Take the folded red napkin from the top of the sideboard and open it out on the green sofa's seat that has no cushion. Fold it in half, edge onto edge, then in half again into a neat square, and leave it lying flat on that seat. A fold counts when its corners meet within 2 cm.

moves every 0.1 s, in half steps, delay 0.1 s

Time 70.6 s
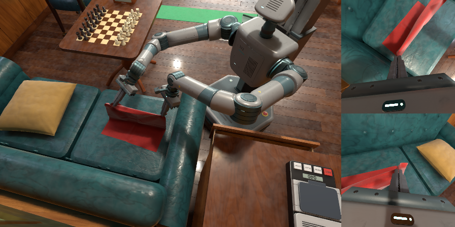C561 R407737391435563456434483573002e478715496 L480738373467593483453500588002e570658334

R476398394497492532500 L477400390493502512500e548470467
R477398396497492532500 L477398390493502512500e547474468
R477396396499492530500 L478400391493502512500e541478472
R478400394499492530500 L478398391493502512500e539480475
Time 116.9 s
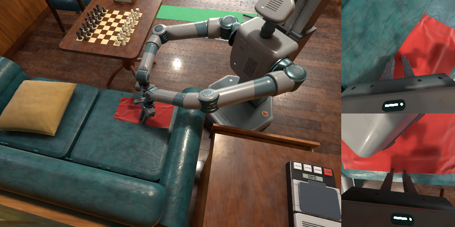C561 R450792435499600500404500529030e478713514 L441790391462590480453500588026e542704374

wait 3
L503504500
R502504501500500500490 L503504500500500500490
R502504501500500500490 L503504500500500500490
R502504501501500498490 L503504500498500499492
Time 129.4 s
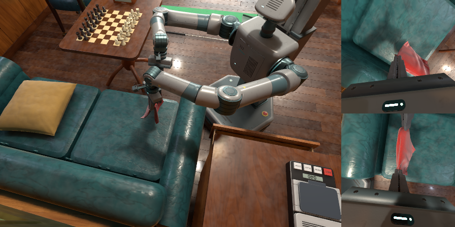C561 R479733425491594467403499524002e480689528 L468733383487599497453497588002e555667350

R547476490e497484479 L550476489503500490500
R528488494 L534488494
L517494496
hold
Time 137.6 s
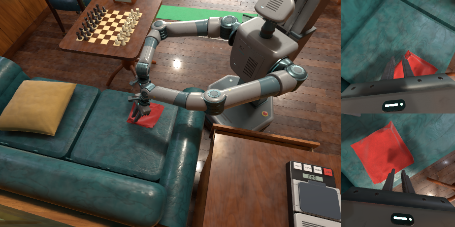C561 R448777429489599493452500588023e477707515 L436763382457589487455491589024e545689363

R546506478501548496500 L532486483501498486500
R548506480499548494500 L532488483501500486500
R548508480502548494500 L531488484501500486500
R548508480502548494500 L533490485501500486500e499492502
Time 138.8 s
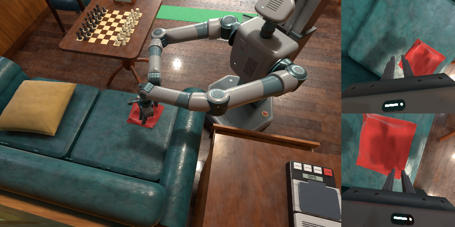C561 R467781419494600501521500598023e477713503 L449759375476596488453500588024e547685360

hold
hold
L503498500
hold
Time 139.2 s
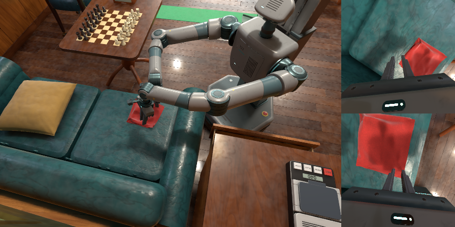C561 R468781419495600501524500597023e477713503 L449759375477596487453500588024e547685360

R503502500
R504514501
R507528501500500500503
R508544499e503518497
R508548499
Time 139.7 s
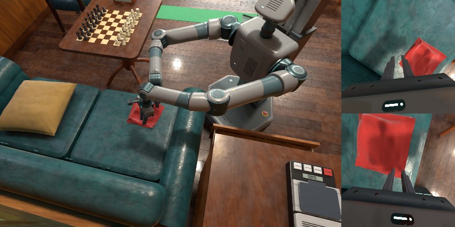C561 R469785419495600501524500597026e478715503 L449759375477596487453500588024e547685360

R506544499
R504532501
R503520500
R501510498
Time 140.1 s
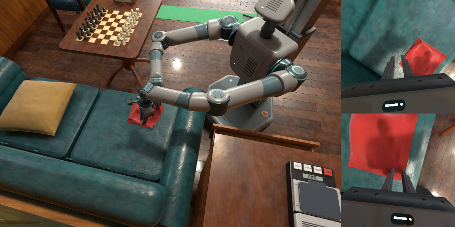C561 R469791419495600501524500597026e478717503 L449759375477596487453500588024e547685360

hold
hold
hold
R504500498502500510500
R507498498504500517500
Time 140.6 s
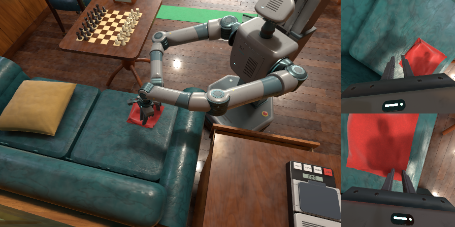C561 R469791419495600501524500597026e478717502 L449759375477596487453500588024e547685360

R507500498505500519500
R506502499505500519500
R503502500
hold
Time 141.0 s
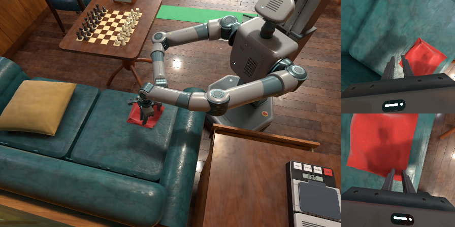C561 R470791419485599504524500597026e478717501 L449759375477596487453500588024e547685360

hold
hold
R503504500
R503504500500500500490
hold
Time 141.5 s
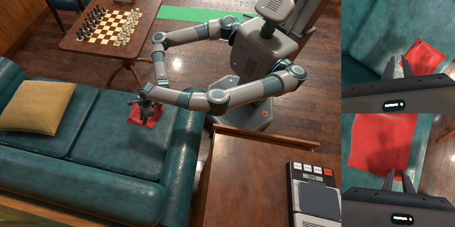C561 R470791419483599504524500597016e478717500 L449759375477596487453500588024e547685360

hold
R503504500500500500497
hold
hold
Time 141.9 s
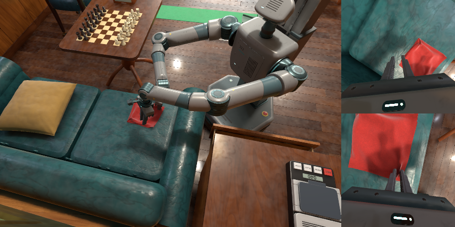C561 R470791419483599504524500597014e478717500 L449759375477596487453500588024e547685360

R502504501502500501493
hold
R502504501500500500495
hold
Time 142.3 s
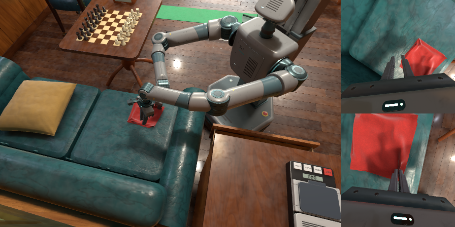C561 R470791418483598504524500597002e478717500 L449759375477596487453500588024e547685360

R502504501500500500500
hold
R502502501
R503494503
R503480503
R502456501
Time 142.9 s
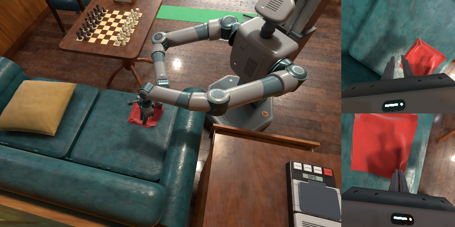C561 R470791419483598504524500597002e478717500 L449759375477596487453500588024e547685360

R501438498
R501446498
R503466500
hold
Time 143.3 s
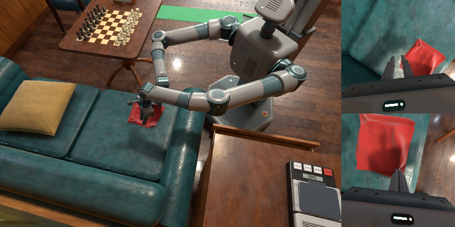C561 R470783419483598504524500597002e477713500 L449759375477596487453500588024e547685360

R502494501
hold
hold
R501498498492500504500 L503506503
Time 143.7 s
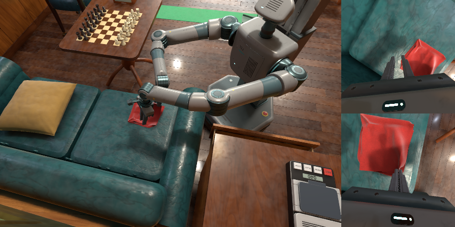C561 R470782419483598504524500597002e477713500 L449759375477596487453500588024e547685360

R500500497482500506500 L505514507
R500502497468500507500 L507526511
R498504496458500510500 L509532515
R498504496451500512500 L510538516
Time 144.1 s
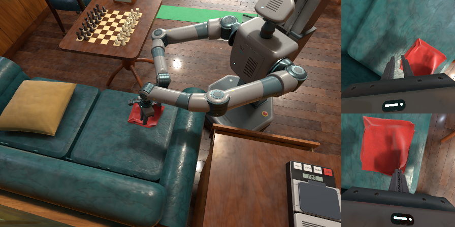C561 R470783418479597488524517596002e478715509 L450763377477596487453500588024e546687360

R498502496449500512500 L510542519
R498500496451500512500 L511548522e496522507
R500498497458500510500 L511554525
R501498498472500506500 L513564529
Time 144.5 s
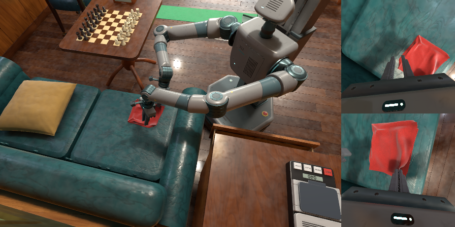C561 R469784418473590465522541588002e481720525 L451771380477596487453500588024e546690360

L515572533
R501498498493498502500 L514570530
L512558526
L509536518
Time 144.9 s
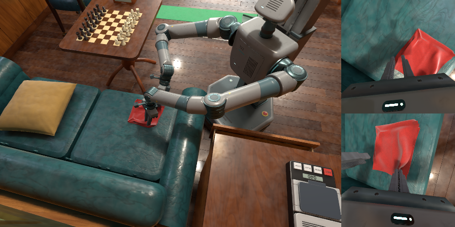C561 R469784418472588460521546586002e483722529 L453782385477596487453500588024e545696361

hold
hold
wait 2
L509506502
L516514506
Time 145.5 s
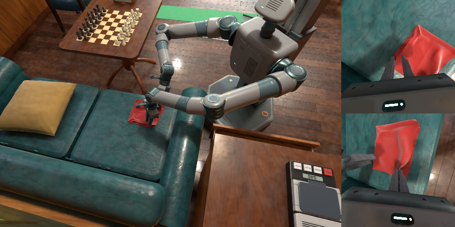C561 R469784418472588460521546586002e483722529 L454783386477596487453500588024e545697362

L523524506
L526528509
L521530507
L512528505
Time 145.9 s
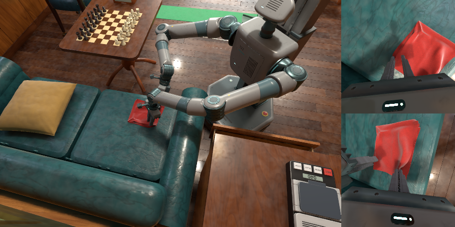C561 R469784418472588460521546586002e483722529 L457787387477596487453500588024e546699359

L506522502e495514509
Re498496496 L503514500
L503506500
hold
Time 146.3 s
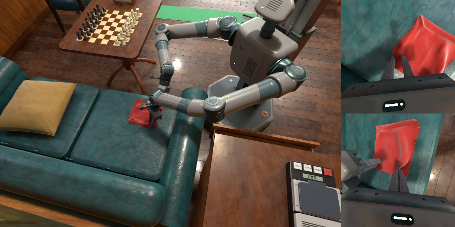C561 R469784418472588460521546586002e482721529 L457791387477596487453500588024e546700360

hold
hold
hold
L503504500500500500490
hold
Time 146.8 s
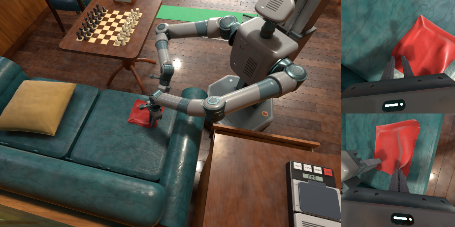C561 R469784418472588460521546586002e482721529 L457791387477596487453500588024e546700360

hold
hold
L503504500500500500493
hold
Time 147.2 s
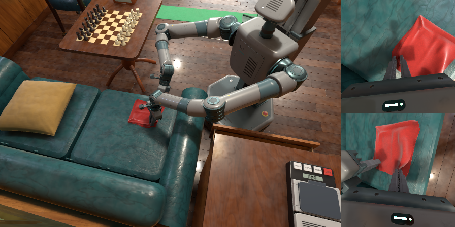C561 R469784418472588460521546586002e482721529 L457791387477596487453500588004e546700360

L503504500500500500495
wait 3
L503502500
L503492500
L503478500
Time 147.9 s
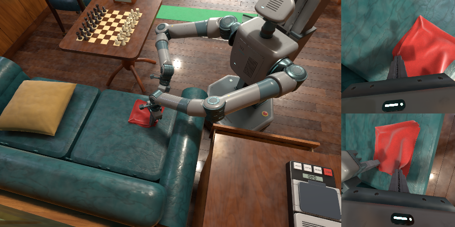C561 R469784418472588460521546586002e482721529 L457791387477596487453501588002e546699360

L502456501
L502438501
L502446501
hold
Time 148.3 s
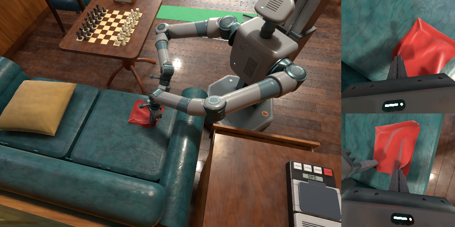C561 R469784418472588460521546586002e482721529 L457785387477596487453500588002e546695359

L503486500
hold
hold
hold
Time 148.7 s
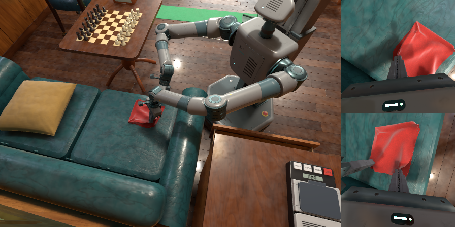C561 R469784418472588460521546586002e482721529 L458782387477596487453500588002e546694359

hold
R492480504 L494482501502500501500
R479460506 L485462503502500504500
R464430509 L471434507499500507500
R451408512 L463414511498500512500e492462522
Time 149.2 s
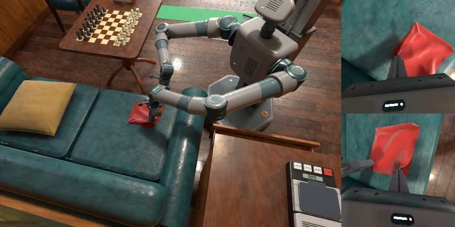C561 R468781418472588460521546586002e482719530 L456779388476596488453499588002e546693359

R445394514 L456400513497500513500e493456528
R439388514 L453396513499500514500e494452529
R434390518 L449396512500502516500e494458529
R428394518 L445402514500502518500e493464531
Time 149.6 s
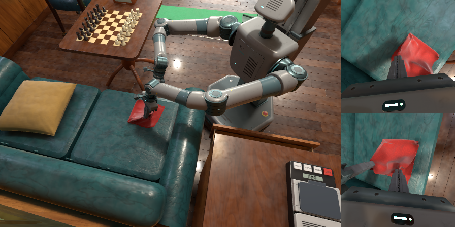C561 R457763421473588460521546586002e481710532 L448762390469594487453497588002e545685363

R424396520 L442404517502502520500e492472532
R421400520 L439406517502502523500e493474531
R418402521 L438408516502502523500e493478533
R418404521 L439412517502502523500e494478536
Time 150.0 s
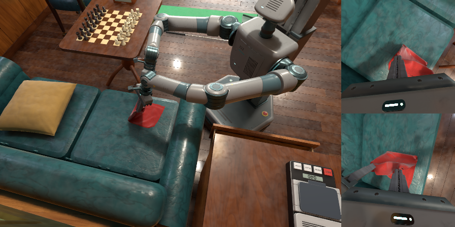C561 R445747424473588460521546586002e481702532 L438748392459590488455491589002e545680368

R422418519 L442422517502502523500
R428432518500502503500 L448436516502500520500
R432448517 L452452515502502517500
R435460516 L455462514501502514500
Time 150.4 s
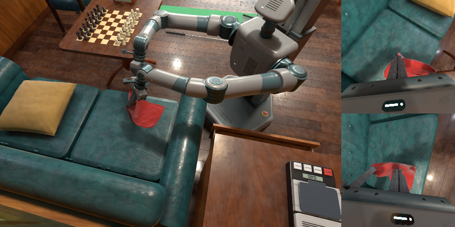C561 R432736427472588461521546586002e480697531 L429737395450586489456485589002e543677373

R436466515 L456468513501502514500
R440470513 L457470514501500514500
R448474509 L465474510503500513500
R460478508 L472480508502500510500
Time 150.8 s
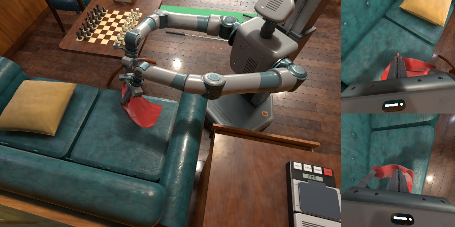C561 R424732429472588461521546586002e479695528 L423733397445583491458482589002e542678379

R475484505 L483486504
hold
hold
R500496500500500500500
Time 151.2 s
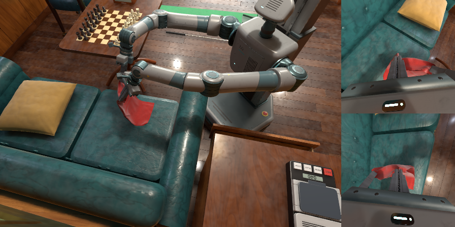C561 R419730430472587461521546586002e479694527 L419731398442581491459480589002e541679382

hold
hold
hold
R503498500
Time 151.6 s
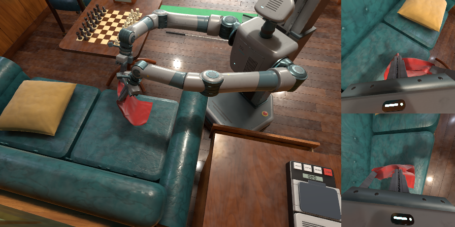C561 R419729430472588461521546586002e479694527 L419731398442581491459480589002e541679382

hold
hold
hold
hold
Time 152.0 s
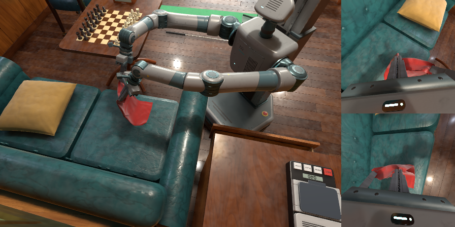C561 R419730430472588461521546586002e479694527 L419731398442581491459480589002e541679382

hold
R513490497 L511490499498500499500
R525480495 L518480497499500494500
R546466488 L529466493500500490500
R562456484 L537456489501500486500
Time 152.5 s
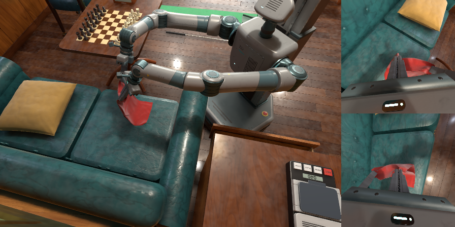C561 R422728429472588461521546586002e479693527 L421729398444582491458481589002e542677382

R572450482 L544448487500500484500
R576446483 L547444487501500483500
R578444481 L547444487500498482500
R576446483e501470496 L546446488500498482500
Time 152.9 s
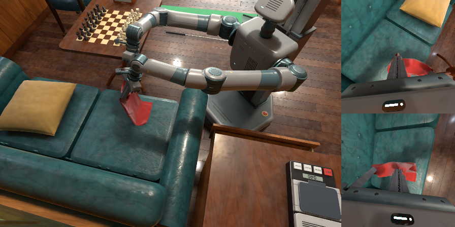C561 R433720427471587461521546586002e480690528 L427721396451587491457485589002e543672381

R566454482 L540454492500500484500
R551464488 L532464493500500487500
R533478491 L522476495
hold
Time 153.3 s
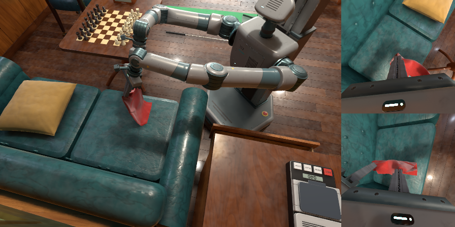C561 R442714424472588461521546586002e480686527 L432715394459591491455488589002e543668385

hold
L506498499
R503496500
hold
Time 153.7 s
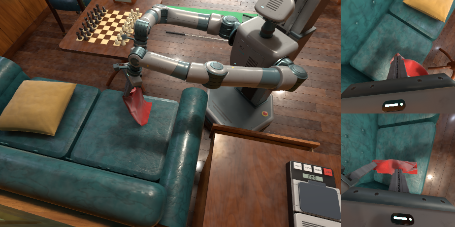C561 R442713424472588461521546586002e480686527 L433714394459591491455489589002e543668385

hold
hold
hold
hold
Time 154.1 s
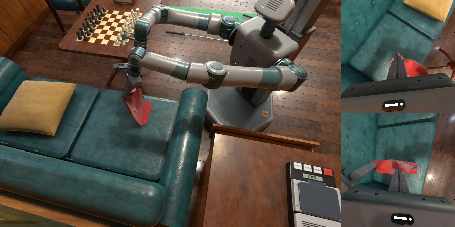C561 R442713424472588461521546586002e480686527 L433714394459591491455489589002e543668385

hold
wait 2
R507480498 L510482498
R514462496 L514462496
R524434493 L522434495
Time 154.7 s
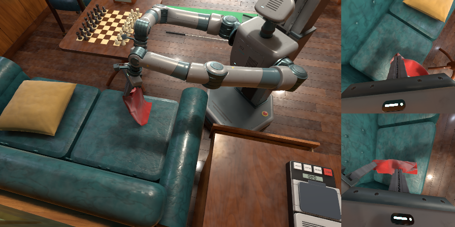C561 R443713424472588461521546586002e480685527 L433714394459591491455489589002e544667384

R530414491 L529414493
R536404491 L538406492e518448497
R543406489 L544410490e521444487
R558428486 L558430486501500496500e529448459
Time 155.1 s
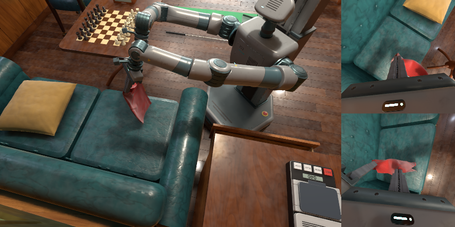C561 R447700423472588461521546586002e480678523 L437701393459591491455489589002e547659382

R572450482 L574450483501500493500
R585468479 L587470479502500488500
R592478477 L594480477500500487500
R594482477 L599484478501500486500
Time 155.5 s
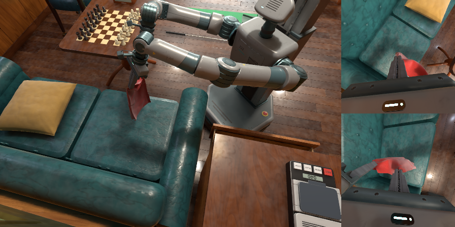C561 R458692420472587461521546586002e480673520 L447693391462592491455490589002e553651370

R593484478 L596484478501498486500
R582486482e502478478 L586486480502498488500
R567488485e502478481 L568488483500500490500
R543492489 L544494490501500493500
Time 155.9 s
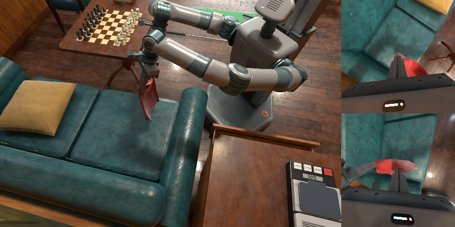C561 R472690417471587461521546586002e481669517 L461691387468594491454493588002e560647359

hold
hold
hold
R503496500
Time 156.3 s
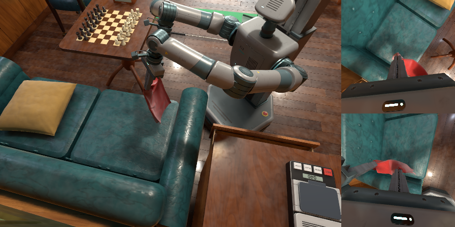C561 R475689416472588461521546586002e481668516 L465691387470595491453494588002e560647357

hold
hold
hold
hold
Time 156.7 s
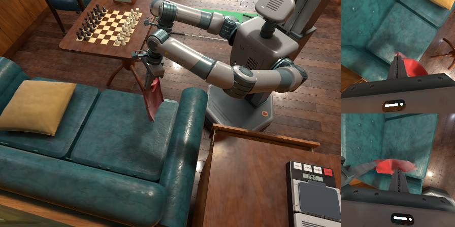C561 R475689416472588461521546586002e481668516 L465691386470595491453494588002e560647357

hold
hold
hold
hold
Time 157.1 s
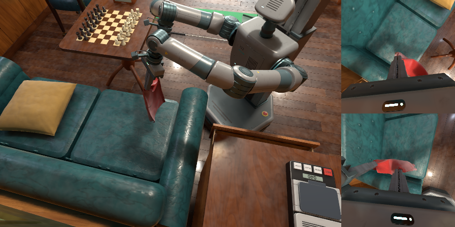C561 R475689416472588461521546586002e481668516 L465691386470595491453494588002e560647357

hold
hold
hold
hold
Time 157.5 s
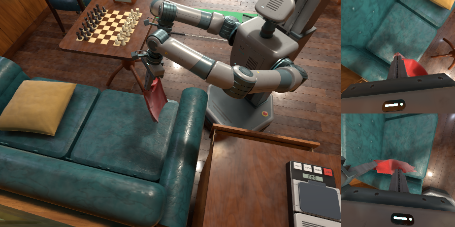C561 R475689416472588461521546586002e481668516 L465691386470595491453494588002e560647357

hold
hold
hold
hold
